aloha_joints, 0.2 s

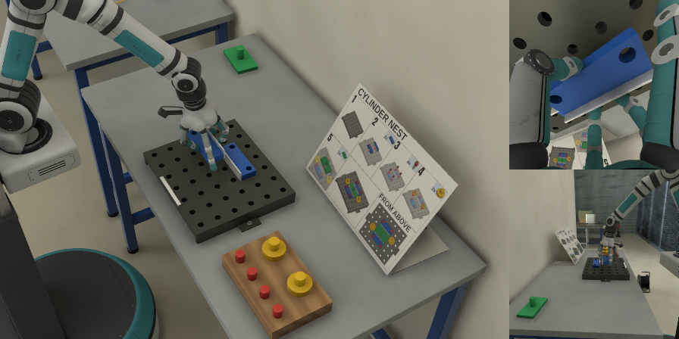R joints 28 15 121 8 36 -32, 493 -207 110, 17 0 -98, 98 -4 17, 49, tips 0 -35 147, 93 -31 144, 17 26 146, -18 26 146, -98 -32 141. Torso joints 673. Base. Camera -126 -1420 1372, 38 59 -71, 84 -54 0
[0.491, 0.266, 2.103, 0.144, 0.623, -0.559, 0.31, 0.000, -0.035, 0.147, 0.093, -0.031, 0.144, 0.017, 0.026, 0.146, -0.018, 0.026, 0.146, -0.098, -0.032, 0.141, 0.673, 0.000, 0.000, 0.000]

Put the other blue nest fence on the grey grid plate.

[0.591, 0.269, 2.161, 0.163, 0.572, -0.673, 0.21, 0.000, -0.007, 0.133, 0.093, -0.030, 0.144, 0.010, 0.003, 0.135, -0.010, 0.005, 0.137, -0.099, -0.032, 0.141, 0.673, 0.000, 0.000, 0.000]
